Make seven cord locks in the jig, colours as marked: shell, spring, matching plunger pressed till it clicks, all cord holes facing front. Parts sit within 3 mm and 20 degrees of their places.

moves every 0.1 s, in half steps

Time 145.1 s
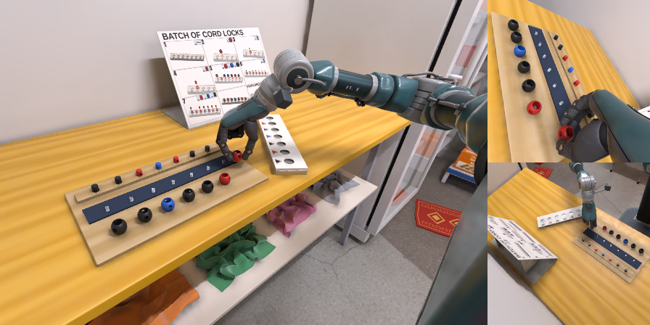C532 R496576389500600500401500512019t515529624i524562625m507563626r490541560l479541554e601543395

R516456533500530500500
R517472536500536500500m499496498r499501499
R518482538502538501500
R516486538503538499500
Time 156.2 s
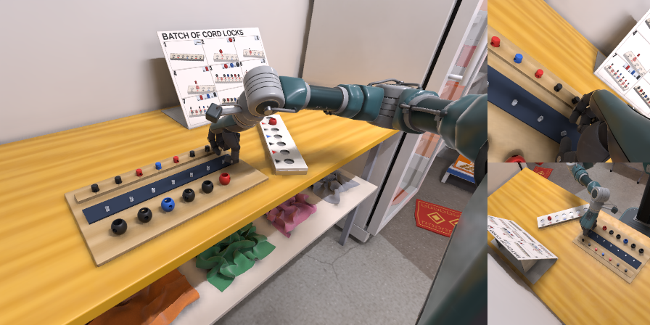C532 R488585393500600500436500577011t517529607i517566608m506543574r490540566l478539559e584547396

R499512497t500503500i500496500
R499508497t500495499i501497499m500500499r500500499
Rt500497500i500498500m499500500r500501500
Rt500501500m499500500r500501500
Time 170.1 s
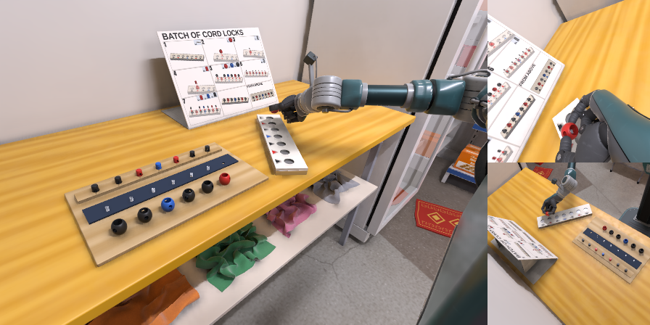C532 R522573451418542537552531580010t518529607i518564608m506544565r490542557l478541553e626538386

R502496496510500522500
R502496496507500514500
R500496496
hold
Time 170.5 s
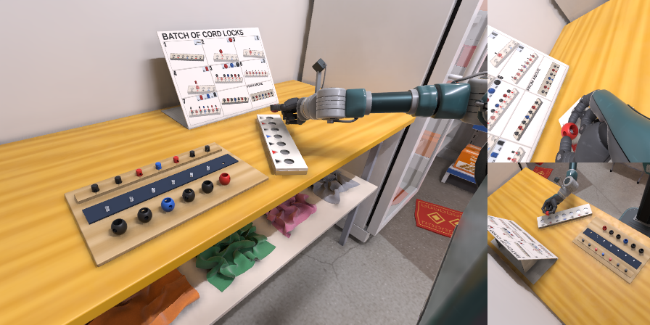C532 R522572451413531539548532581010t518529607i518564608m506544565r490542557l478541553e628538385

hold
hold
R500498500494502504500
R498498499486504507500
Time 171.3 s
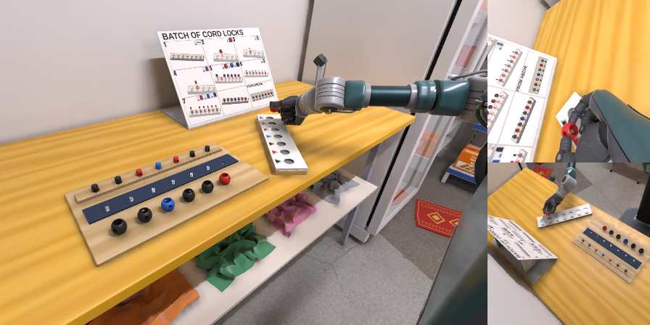C532 R522572451413530539550553569010t518529607i518564608m506544565r490542557l478541553e627538386

R499496497470510513500
R499496497471510511500
R500496496471510511500
R500496496472510514500
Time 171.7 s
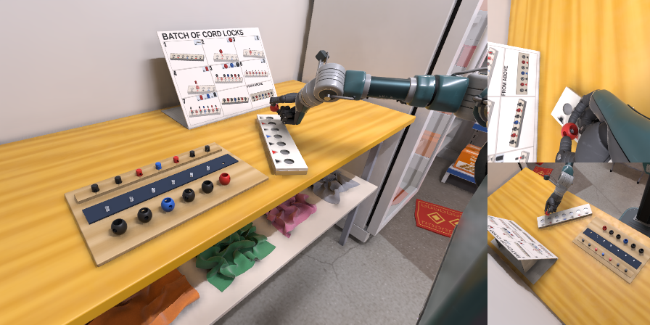C532 R522572451413531539548572550010t518529607i518564608m506544565r490542557l478541553e626537386

R500498496472510514500
R499498497471510511500
R499498497475508511500
R499498497483504508500
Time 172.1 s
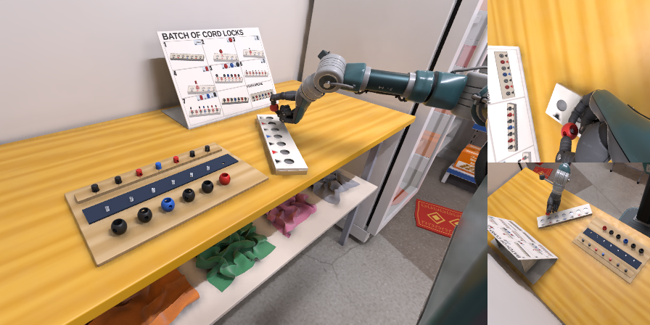C532 R522572451413531539544584531010t518529607i518564608m506544565r490542557l478541553e625537387

R499498497497500501500
R499498497511496494500
R501498498522492490500
R501498498529490489500
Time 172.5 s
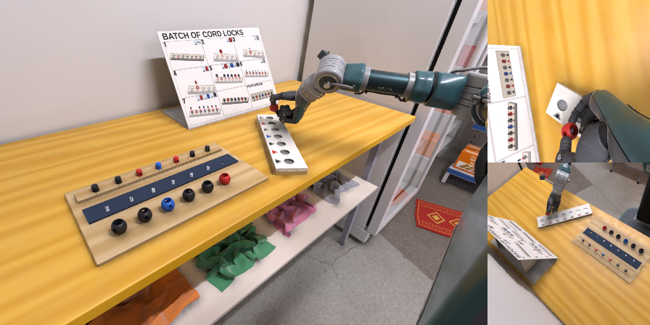C532 R522571451413531539545581537010t518529607i518564608m506544565r490542557l478541553e625537387

R502500496530490487500
R502500496530490487500
R501498498530490487500
R501498498530490487500
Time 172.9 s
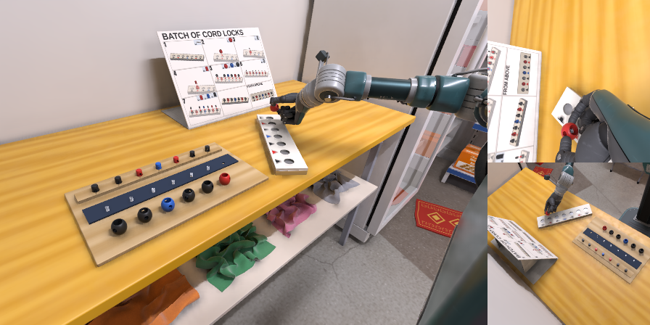C532 R522572451413531539549566557010t518529607i518564608m506544565r490542557l478541553e626537386

R501500498530490487500
R501500498530490487500
R501500498530490487500
R503500499530490487500
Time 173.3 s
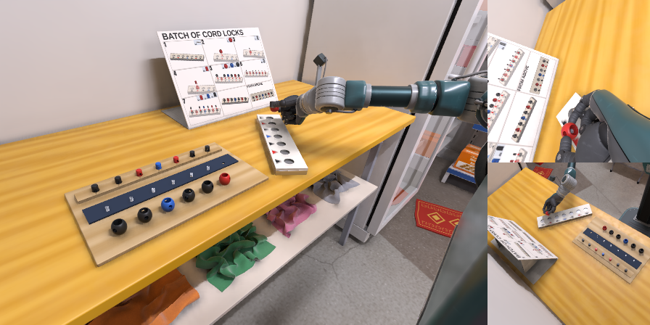C532 R522572451413531539549546574010t518529607i518564608m506544565r490542557l478541553e627538385

R501498498524492491500
R499498497518494495500
R499498497511498496500
hold
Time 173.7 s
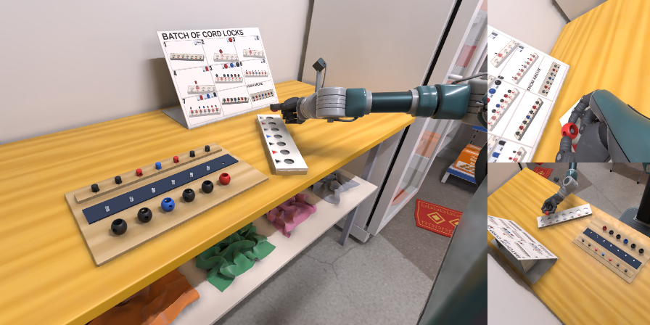C532 R522572451413531539548533581010t518529607i518564608m506544565r490542557l478541553e628539385

hold
hold
R499498497496500494500
R499498497492500483500
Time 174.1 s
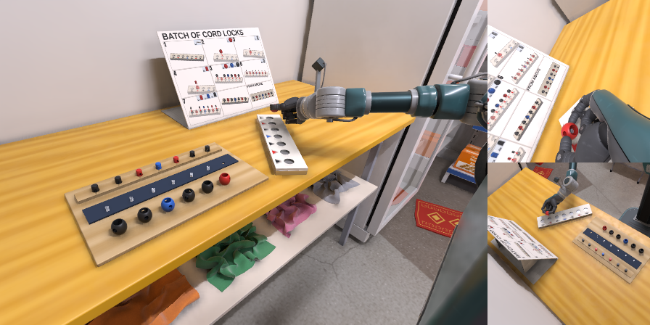C532 R522572451414533539549533581010t518529607i518564608m506544565r490542557l478541553e627539385

R500496500489500475500
R501494498487500470500
R499494497486500468500e476490516
R497496497486500468500
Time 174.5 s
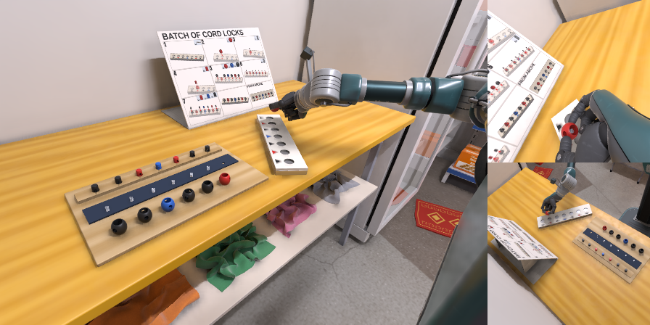C532 R523572451423554535555529578010t518529607i518564608m506544565r490542557l478541553e623537388

R497494497486500468500
R499496497484500467500
R498494499486500468500
R498494499486500468500
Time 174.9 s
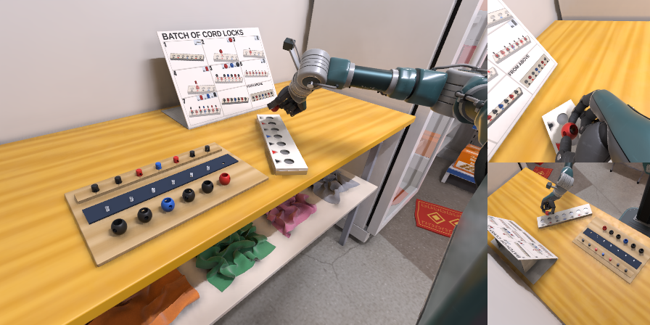C532 R523572451439574527562523575010t518529607i518564608m506544565r490542557l478541553e615537392

R499496497487500466500
R497496497487500466500
R497496497486500468500
R497496497486500468500
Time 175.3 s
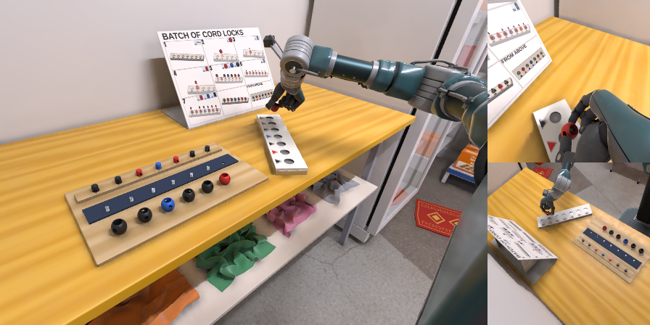C532 R523572450459590518566515573010t518529607i518564608m506544565r490542557l478541553e604536395

R496496498486500468500
R496496498486500468500
R498496499486500468500
R498498499487500466500
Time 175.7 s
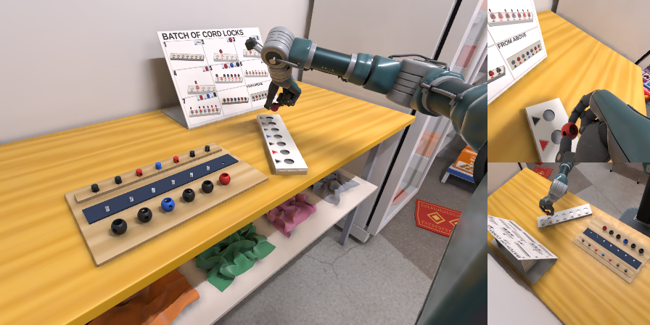C532 R524572450483598507569507572010t518529607i518564608m506544565r490542557l478541553e591534398

R496498498487502466500
R496498498486500468500e437474503
R498496499488500473500e454468500
R501496498493500482500
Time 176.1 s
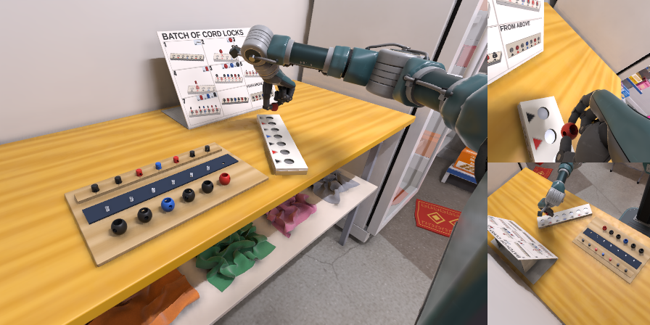C532 R524572450506600497570498572010t518529607i518564608m506544565r490542557l478541553e579529398

R501498498496500489500e480486500
hold
hold
hold
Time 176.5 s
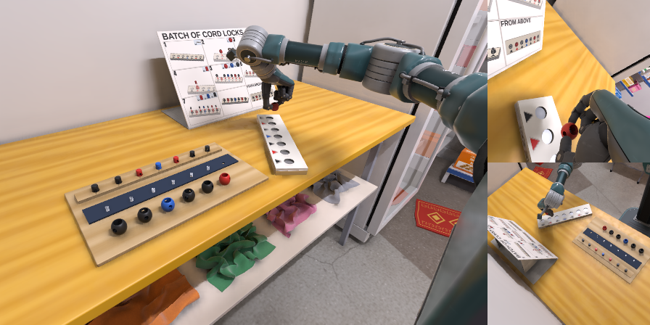C532 R524572450511599495569496572010t518529607i518564608m506544565r490542557l478541553e577527398

R499508497503500503500
R501516498503500508500
R502528495505500513500
R503536493508500517500
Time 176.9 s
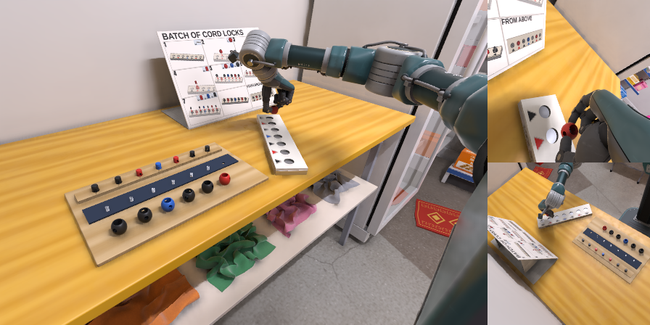C532 R524576450505600497570498572010t518529607i518564608m506544565r490542557l478541553e580529398

R502534495506500511500
R501524498502500505500
R499512497501500503500
R501502498
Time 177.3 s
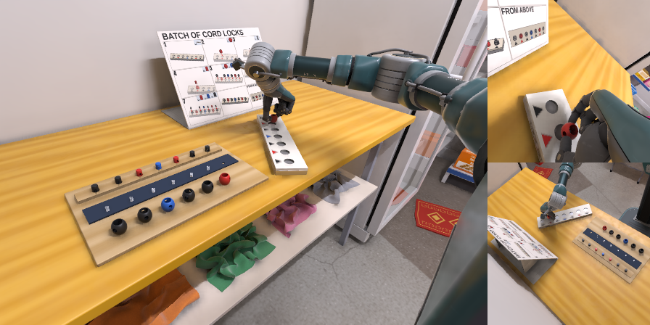C532 R524582450500600500570500572010t518529607i518564608m506544565r490542557l478541553e583532398

hold
hold
R498504499500500504500
R497508503501500507500
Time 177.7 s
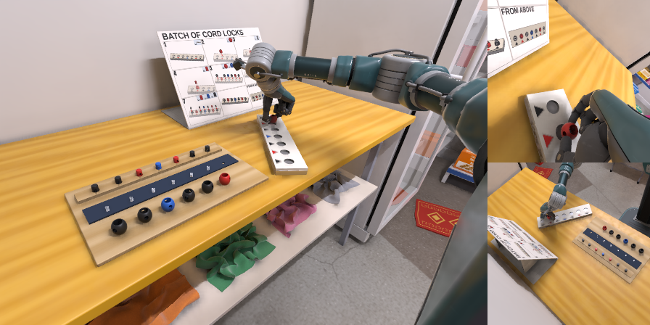C532 R524583450497600500570502572010t518529607i518564608m506544565r490542557l478541553e584532398

R499510502501500507500
R500510500499500506500
hold
R499500497
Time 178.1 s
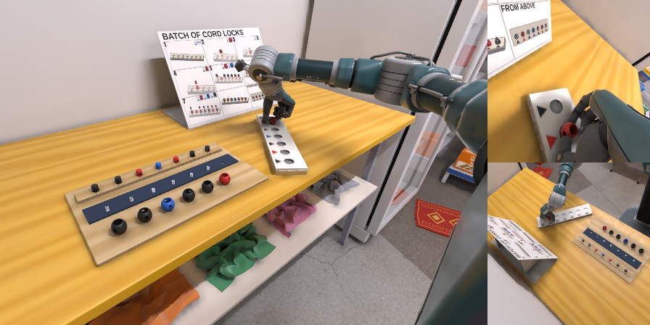C532 R523584451494600500570504572010t518529607i518564608m506544565r490542557l478541553e585533398

R499498497
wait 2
R501502498
R502506496
hold
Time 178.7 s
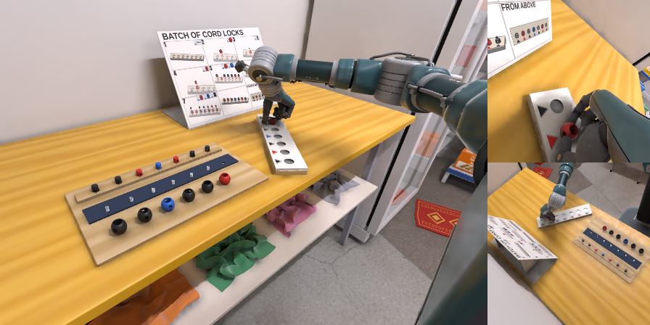C532 R524585451494600500570504572010t518529607i518564608m506544565r490542557l478541553e585534398

hold
hold
Rt499501500i500497499
R499498497t500500501i500499500
Rt500499500i500501500
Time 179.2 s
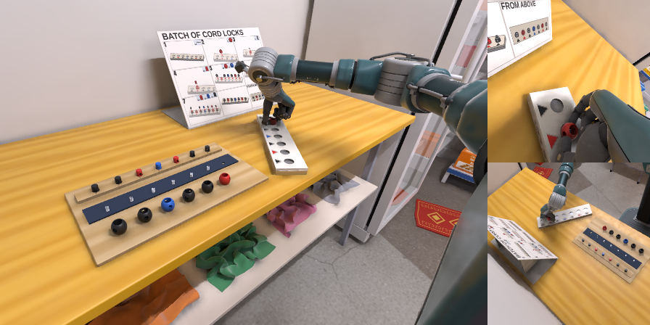C532 R524585451494600500570504572011t518528607i518564608m506544565r490542557l478541553e585534398

Rt500498500i500502500
Rt500497500i500503500
Rt500497500i500503499
Rt499495500i499505500m500499503r500499502l500500502
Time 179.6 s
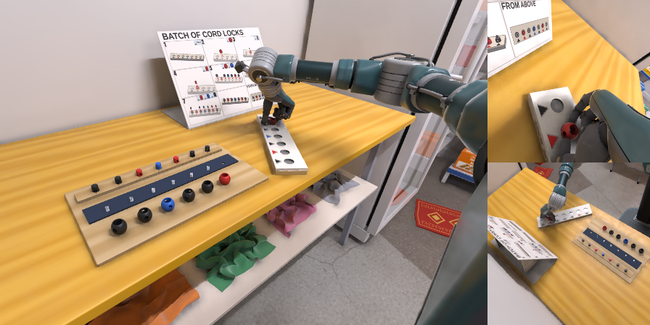C532 R523585451494600500570504572016t518525607i517567608m506544565r490542557l478541553e585534398

Rt499497499m500500506r500499504
Ri499503500m500499507l500498505
Rm500500506
Rr500500502l501499504
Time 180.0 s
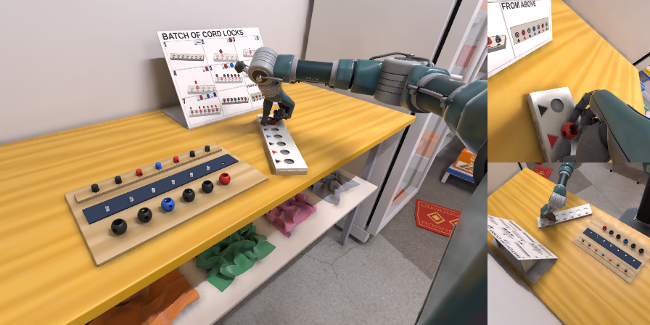C532 R523585451494600500569504572020t517522606i517571608m506543573r490541561l478539557e585534398

R501498498r500500502
R501490498m500500501r500500502
R501480498r500500502l500500501
R500464496r500500502
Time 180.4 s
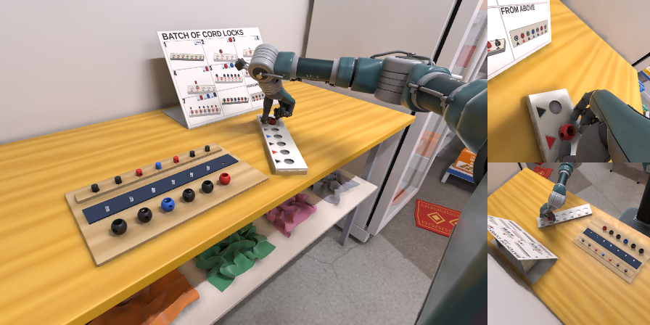C532 R524583451494600500569504572020t517522606i517571608m506543574r490541564l479539559e585533398

R500444496
R500446496r500499501
R502466496r500499501
R501492498
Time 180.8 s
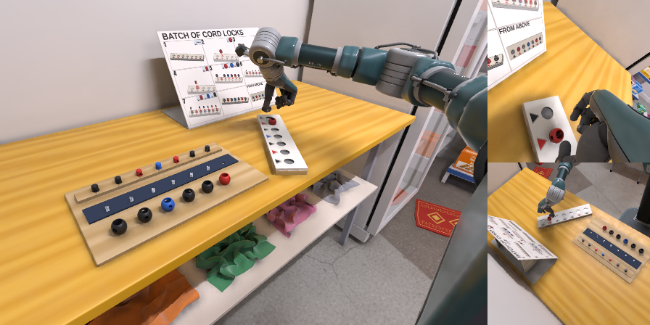C532 R524574450494600500569504572020t517522606i517571608m506543574r490540565l478539559e585529398

R500510500
R499516497
R499508497
hold
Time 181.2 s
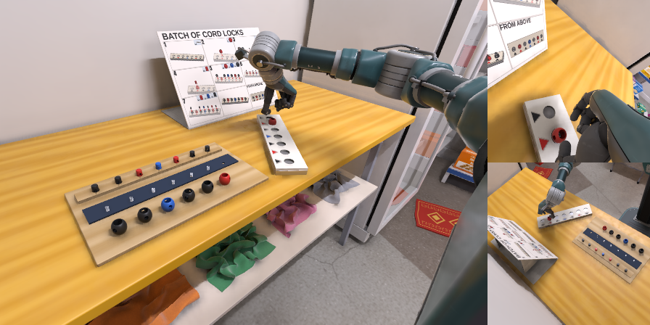C532 R523576451494600500570504572020t517522606i517571608m506543574r490540566l478539559e585530398

hold
R499486497t500503500i500497500
R496474494t501505500i501495500
R480478476500494500500
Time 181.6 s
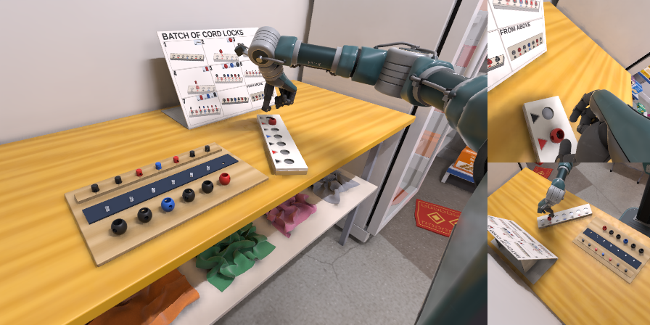C532 R523573450494600500569504572015t517526606i517568608m506543574r490540566l478539559e585529398

R463488460500486500500t500499500i500499500
R456494455502474501500t499501499i500498499m500500499r500500499l500500499
R459496458502466501500t500501500i500499500m500500501r500500501l501500500
R462496462501464498500t500501499i501497499m500500499r499500500
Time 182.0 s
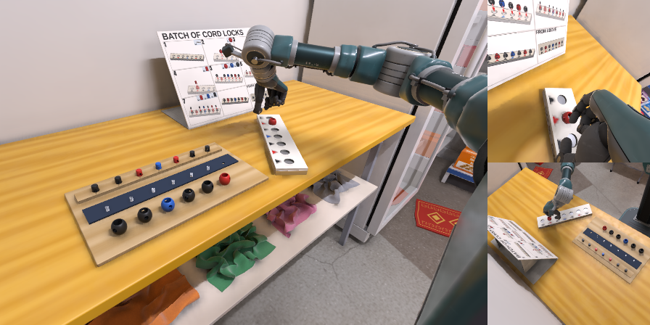C532 R514572441494600499553504585012t517527606i517566607m506543574r490540566l479539559e584529398

R461496465501464498500t500501500i500500501m500500501r500500501
R459498465502464501500
R461498463502464501500t500501501
R463500464500464500500i500501500
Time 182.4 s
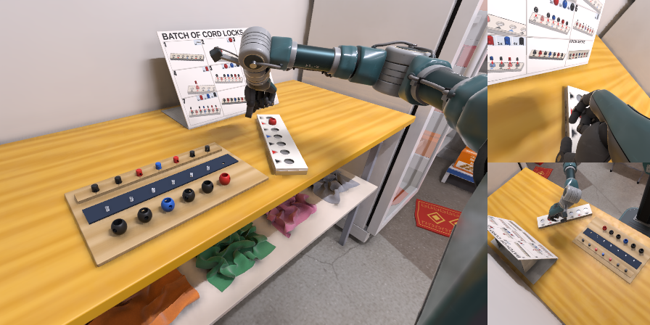C532 R505572434495600499528502596012t517528606i518566608m506543574r490540566l479539559e583529398

R461500463501462498500
R462500462503462499500
R462498462502464501500
R463498464500464500500
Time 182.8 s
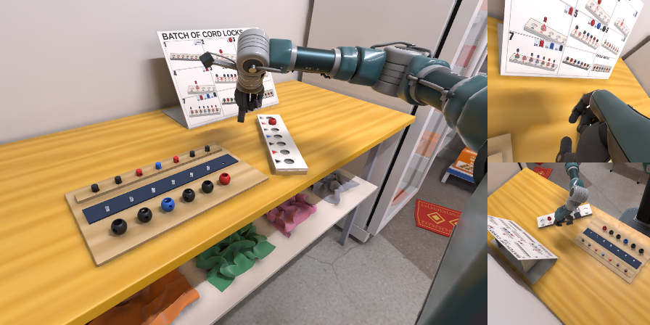C532 R497572426496600499500501600012t517528607i518566608m506543574r490540566l479539559e582529398

R463500464500464500500
R464500462502464501500
R466500463502464501500
R465498465500462500500
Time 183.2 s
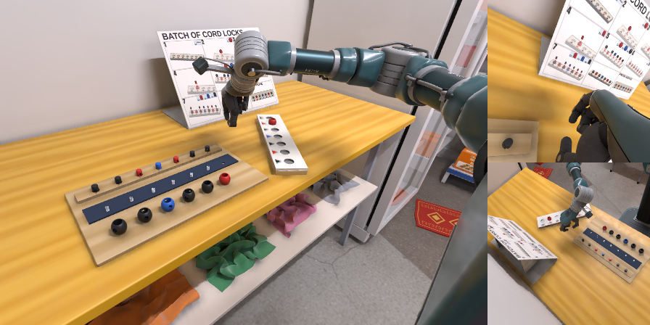C532 R489572419497600498472501596012t517528607i518566608m506543574r490540566l479539559e581529398

R463496464501462498500
R461498463503464499500
R462498462502464501500
R464498462500464500500
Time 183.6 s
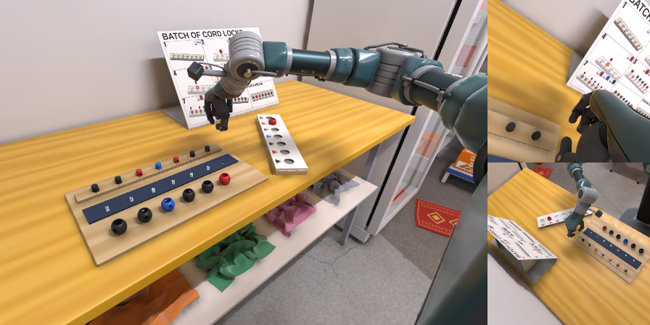C532 R480572411498600499447500585012t517528607i518566608m506543574r490540566l479539559e578529398

R463498464500464500500
R461500463502464501500
R460502463502464501500
R460502463500464500500
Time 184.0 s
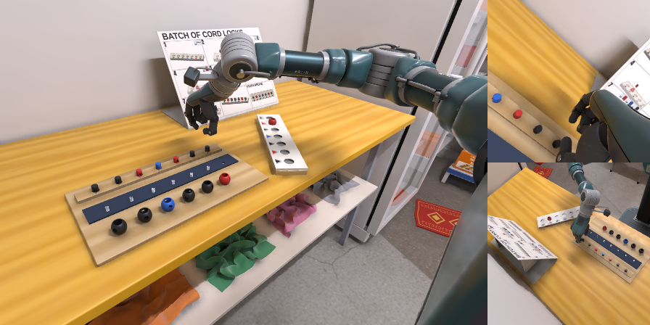C532 R472573404499600499426500567012t517528607i518566608m506543574r490540566l479539559e574530398

R460504463500464500500
R461504463502462501500
R461508465502464501500
R460518463502466501500
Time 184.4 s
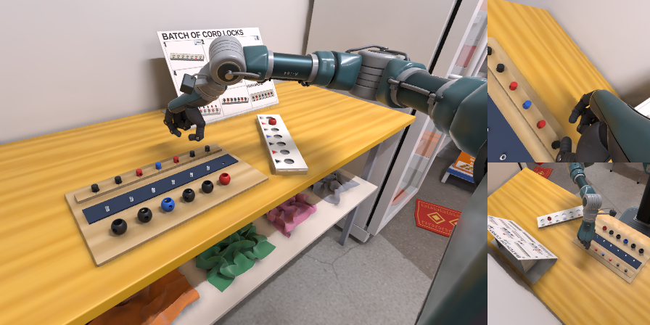C532 R463574396499600500410500544012t517528607i518566608m506543574r490540566l479539559e569531397

R460528461500470500500
R473532471500482500500
R489528484
R499518493502498501500
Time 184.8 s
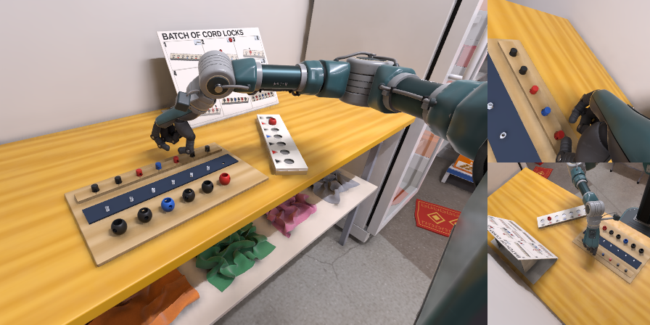C532 R458581391500600500406500533012t517528607i518566608m506543574r490540566l479539559e564534396

hold
R500498496500500500500
hold
R501500498
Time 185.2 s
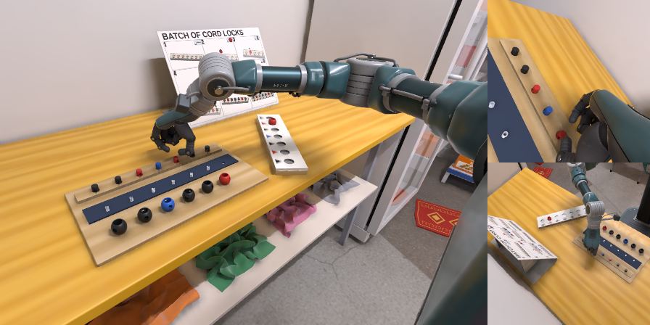C532 R458581391500600500406500533012t517528607i518566608m506543574r490540566l479539559e564534396

R501510498
R501518498
R501518498
R501516498
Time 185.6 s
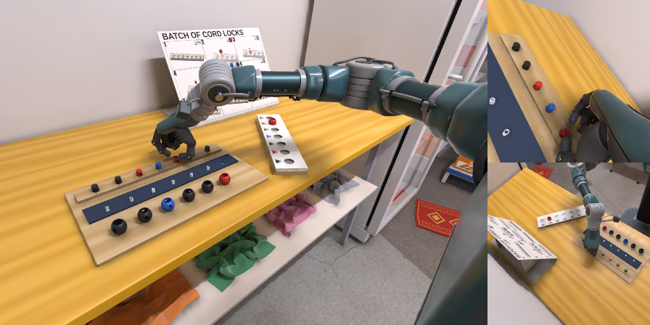C532 R458585391500600500406500533012t517528607i518566608m506543574r490540566l479539559e564536396

hold
hold
hold
R502500496
hold
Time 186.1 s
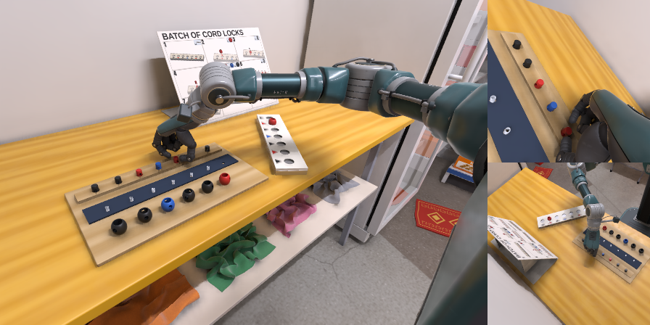C532 R459586391500600500406500533012t517528607i518566608m506543574r490540566l479539559e564536396

R500500496
hold
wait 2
Rt500505500i500495500
hold
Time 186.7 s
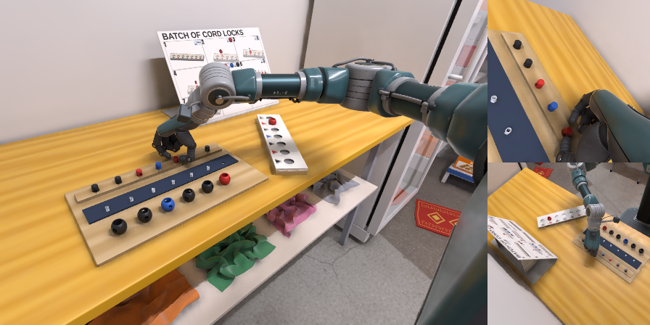C532 R458586391500600500406500533011t517529607i518566608m506543574r490540566l479539559e564536396

Ri500495500
Ri501495500
Ri501495500
Rt501501500i501495500
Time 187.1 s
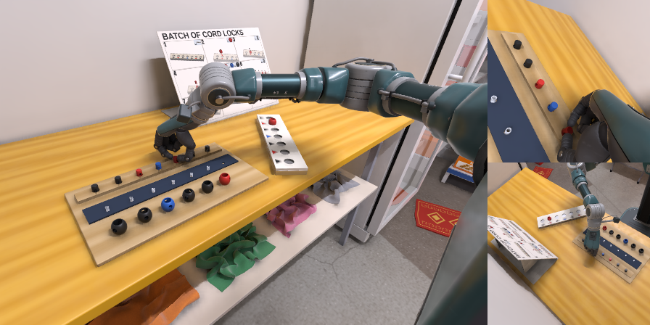C532 R458586391500600500406500533003t517533607i518559608m506543574r490540566l479539559e564536396

Rt500503500i500494500
Rt500500499i500499499
Rt500502498i500497498m500500498r500500498l500500499
R501500498t501505496i501495496m500500497r500500497l500500497
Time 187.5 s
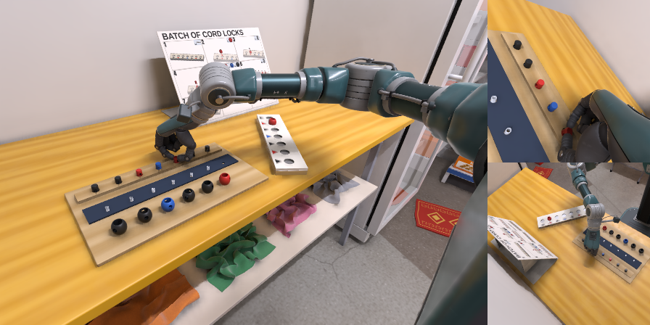C532 R458585391500600500406500533002t517533606i518557608m507543574r490540566l479539559e564536396

Rm500500497
Rt500506498i501494497m500500497r500500497
Rm500500497r500500497l501501497
Rm500500497
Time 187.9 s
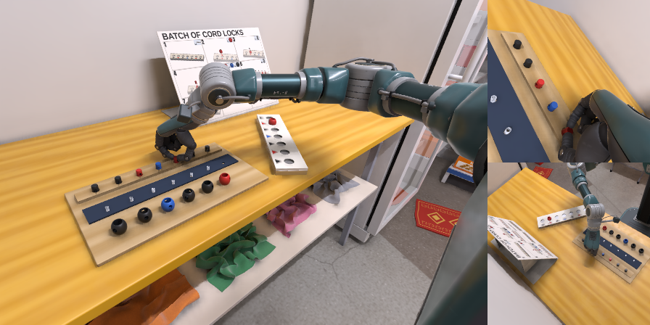C532 R459586391500600500406500533001t517534606i519556608m507543570r490540562l479539556e564537396

Ri501494497m500500497r500500497
R501490498t501506497m500500497r500500497l500500498
R501476498
R507458503500506500500m500500497r500501498l500500498
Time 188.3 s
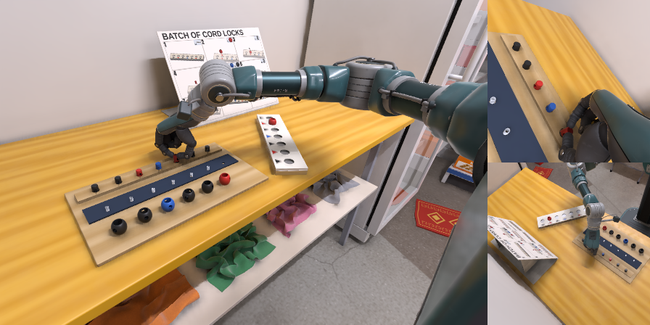C532 R459583391500600500406500533001t517534606i519556608m507543567r491540559l479540553e564535396

R519444512500516500500
R527446523500526500500
R530464526500534500500m500501498r499501499l500501499
R530480526500536500500
